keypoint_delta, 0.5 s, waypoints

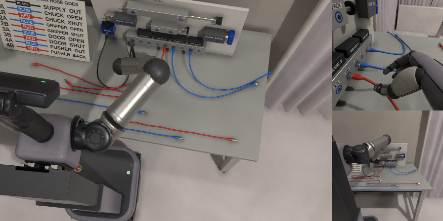R -61 1395 676, 28 70 65, 92 -1 -39, 14, tips 12 21 105, 13 58 105, 5 36 62, -8 34 56. Base. Camera 2281, -2 95 30, 100 2 0

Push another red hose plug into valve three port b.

R437508475562504468542503453t500500500i500500501m501501499r500500500 B500500500
